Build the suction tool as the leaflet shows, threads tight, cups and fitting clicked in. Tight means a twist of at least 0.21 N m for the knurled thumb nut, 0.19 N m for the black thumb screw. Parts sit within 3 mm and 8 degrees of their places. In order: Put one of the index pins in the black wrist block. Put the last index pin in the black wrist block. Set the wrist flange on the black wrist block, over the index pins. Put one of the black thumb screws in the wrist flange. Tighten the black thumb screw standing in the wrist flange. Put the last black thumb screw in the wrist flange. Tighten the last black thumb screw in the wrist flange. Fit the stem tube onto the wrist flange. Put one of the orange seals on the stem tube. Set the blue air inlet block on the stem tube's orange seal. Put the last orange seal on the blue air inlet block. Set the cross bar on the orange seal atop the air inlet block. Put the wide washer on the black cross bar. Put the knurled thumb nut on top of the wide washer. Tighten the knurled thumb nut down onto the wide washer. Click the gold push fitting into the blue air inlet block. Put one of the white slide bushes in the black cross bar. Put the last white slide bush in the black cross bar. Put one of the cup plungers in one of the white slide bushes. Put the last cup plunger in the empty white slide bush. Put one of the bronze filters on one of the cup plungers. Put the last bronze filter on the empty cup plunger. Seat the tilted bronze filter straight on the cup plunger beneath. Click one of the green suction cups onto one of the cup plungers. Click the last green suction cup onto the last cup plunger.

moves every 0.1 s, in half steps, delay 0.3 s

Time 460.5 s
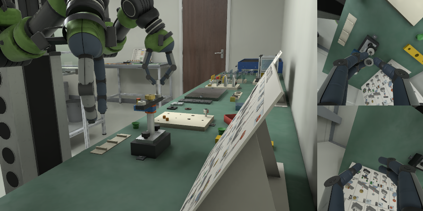C513 R473521356500600500488500599038t500472645i512527647m488527647e403493420 L499521450493599489599508510011t500515645i512488646m488486646e444493524

L498496501502498499500
L496494499504498501500
hold
L498500501
L499506503
L499510503i500511496m500515494
L499510503
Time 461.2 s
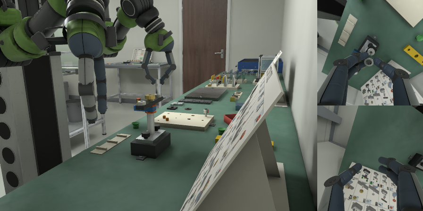C513 R473521356500600500488500599038t500472645i512527647m488527647e403493420 L499521450493599491599508512011t500515645i512488646m488486646e444493523

L499508503
L499508503
hold
hold
L497500503
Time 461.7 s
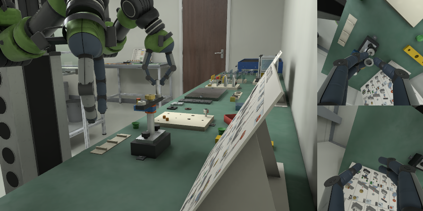C513 R472521356500600500488500599038t500472645i512527647m488527647e403493420 L499522450493599491599508512011t500515645i512488646m488486646e444493523

L497494503
L496488501
L498484501
L497486499t500491497i500507498m500511496
L498494501
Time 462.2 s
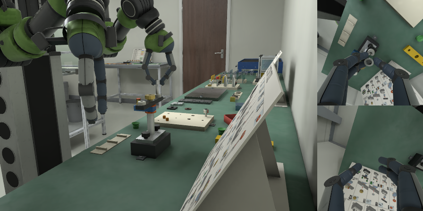C513 R473521356500600500488500599038t500472645i512527647m488527647e403493420 L499522450492599491599509512011t500515645i512488646m488486646e444493523

L496500501
L497504503
hold
L499502503
hold
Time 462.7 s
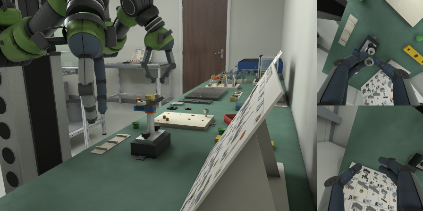C513 R473521356500600500488500599038t500472645i512527647m488527647e403493420 L499520450493599491599508512011t500515645i512488647m488486646e445493522

L498500501
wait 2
L500500500502500499500
L503500501503500501500
L503502501
L501504502
L499506503
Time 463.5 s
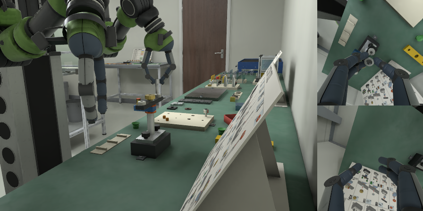C513 R473521356500600500488500599038t500472645i512527647m488527647e403493420 L499521450493599491599508512011t500515645i512488647m488486646e444493523

L499508503
L499508503
L499508503t500489496
Lt500488495i500509496m500512495
L499508503t500486494i500510496m500513494
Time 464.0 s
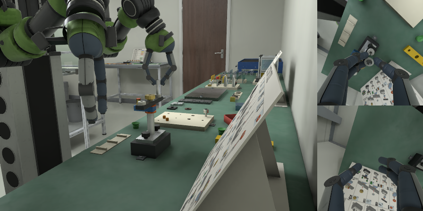C513 R473521356500600500488500599038t500472645i512527647m488527647e403493420 L499522450492599492599509512011t500515645i512488647m488486646e445493522

Lm500514494
hold
hold
L497500503
L497496503
L499490504
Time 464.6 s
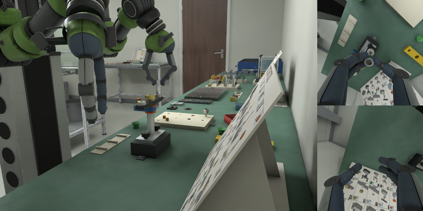C513 R473521356500600500488500599038t500472645i512527647m488527647e403493420 L500522450492599492599509512011t500515645i512488646m488486646e445493522

L499488504
L499488504t500491497i500507497m500510496
L499494504
L499500503
Li500507498
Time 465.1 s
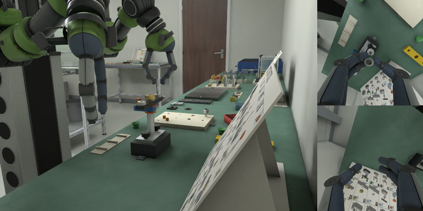C513 R473521356500600500488500599038t500472645i512527647m488527647e403493420 L500521450492599492599509512011t500515645i512488646m488486646e445493522

L498504501
hold
hold
hold
hold
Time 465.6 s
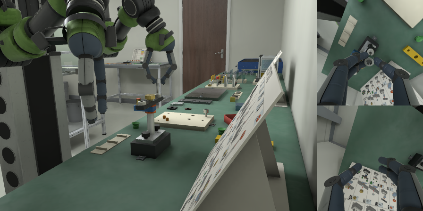C513 R473521356500600500488500599038t500472645i512527647m488527647e403493420 L500521450492599492599509512011t500516645i512488647m488486646e445493522

L498498501504500499500
L497498499507502496500
L497500497
L496504499
L496506501502500499500
L499506503
L499506503
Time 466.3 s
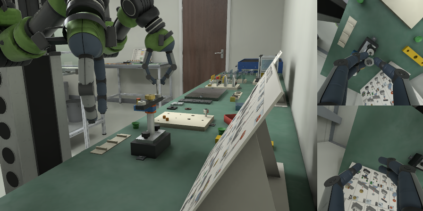C513 R473521356500600500488500599038t500472645i512527647m488527647e403493420 L500521450493600495599507511011t500516645i512488647m488486646e445493521

L499508503t500489496i500508497
Lt500487495i500509496m500511496
Lt500486495i500510496m500512496
Lt500485494i500511495m500513495
Li500511496
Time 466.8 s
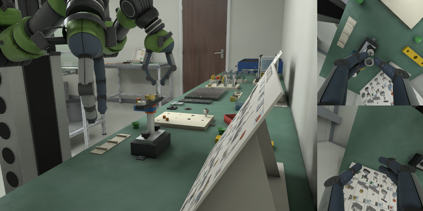C513 R472521356500600500488500599038t500472645i512527647m488527647e403493420 L499522450494600496599507511011t500515645i512488646m488486645e445493521

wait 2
L499502503
L499498503
L499494504
L499492504
L499492504t500488495i500509496m500511496
